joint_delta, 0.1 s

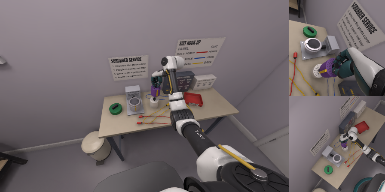R joints 49 15 82 37 -101 -31, 607 -265 215, 0 0 -100, 77 64 0, 13, tips 15 32 124, 22 61 125, 3 61 125, -12 55 122, -28 57 109. Torso joints 402. Base. Camera 78 -26 658, 69 -19 -70, -27 -96 0

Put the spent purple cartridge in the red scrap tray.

R499505502502500504487t501515495i499491497m501493497r500501500l500500500 B500500500
